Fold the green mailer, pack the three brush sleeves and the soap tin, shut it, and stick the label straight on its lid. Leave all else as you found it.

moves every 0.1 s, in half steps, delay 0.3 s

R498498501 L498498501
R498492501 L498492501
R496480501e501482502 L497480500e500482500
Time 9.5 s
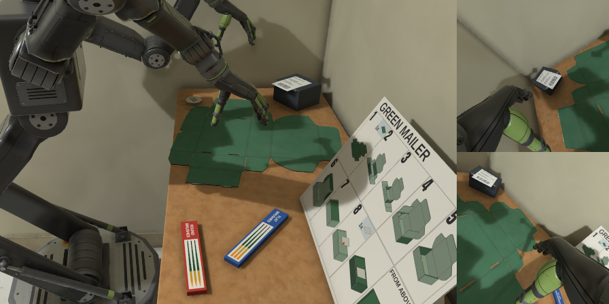C531 R509615486500600500597500525096t515488623i521606624m504606625r487607622l472604602e450525426 L506600593500600500403500475096t515512623i521394624m504394625r487393622l472396602e439612599

R496464501e503466500 L496464501e497466500
R498450501e501454502 L497452503e500454500
R498444501e497452503 L498446501e504450499
R498448501e497454503 L498448501e504452499
R497454500e500458503 L497454500e501456502
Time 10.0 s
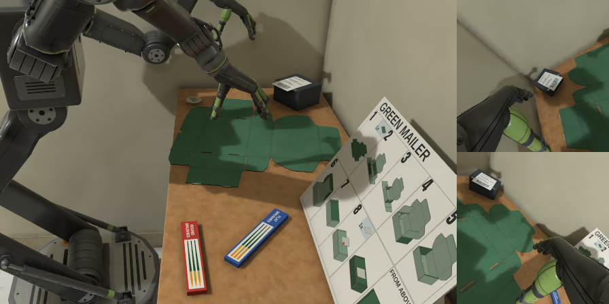C531 R508610486500600500597500525096t515488623i521606624m504606625r487607622l472604602e450521425 L505594593500600500403500475096t515512623i521394624m504394625r487393622l472396602e439608599

R497460500e503462500 L496460501e498462501
R497460503e504462502 L496460501e499462498
R497462503e504462502 L498464501e497464500
R497472500e510470502 L498474501e494472499
R497488500
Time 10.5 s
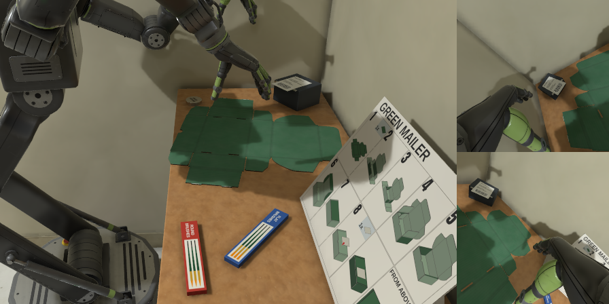C531 R509598486500600500597500525096t515488623i521606624m504606625r487607622l472604602e449508425 L506583593500600500403500475096t515512623i521394624m504394625r487393622l472396602e440595599

hold
hold
hold
hold
hold
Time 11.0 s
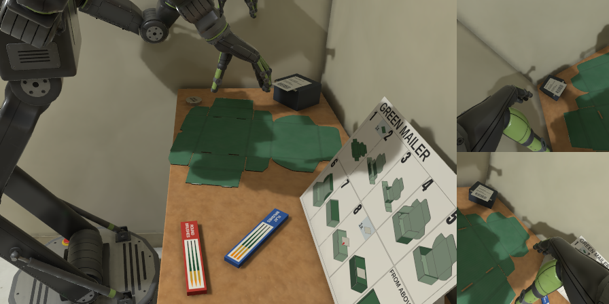C531 R509593486500600500597500525096t515488623i521606624m504606625r487607622l472604602e451502425 L506578593500600500403500475096t515512623i521394624m504394625r487393622l472396602e439590599

R499496498
R501494492502502499500
R505492483503502497500
R507490474506504498500
R508488465507506499500
R507488458509506498500 L497496500
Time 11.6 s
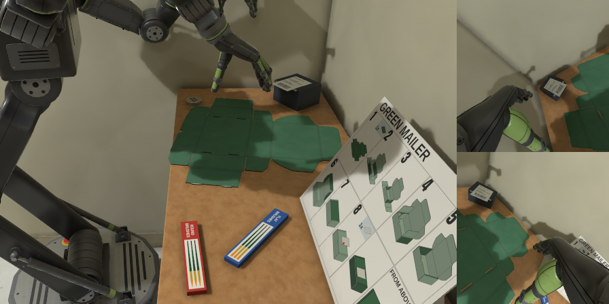C531 R509593486500600500597500525096t515488623i521606624m504606625r487607622l472604602e450503424 L506578593500600500403500475096t515512623i521394624m504394625r487393622l472396602e439590599

R509490454510506497500
R508492450513506497500e468526454
R507496448516504497500e465534451
R504500451519504495500e463542448
R500504456521504494500e463552448
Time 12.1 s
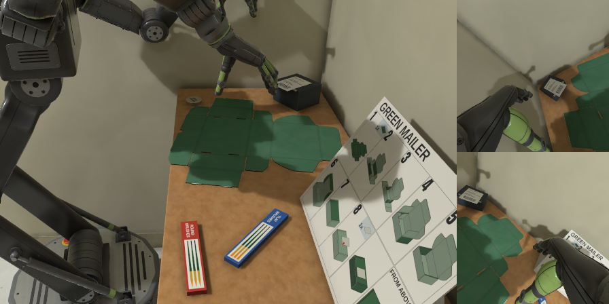C531 R511590477502600507598497521096t515488623i521606624m504606625r487607622l472604602e443507414 L506578593500600500403500475096t515512623i521394624m504394625r487393622l472396602e439590599

R498510463522502495500e464562449
R499518473525500495500e468576451
R499524486526498494500e472588456
R497530500528496493500e479596465
R494536512522492492500e483602473
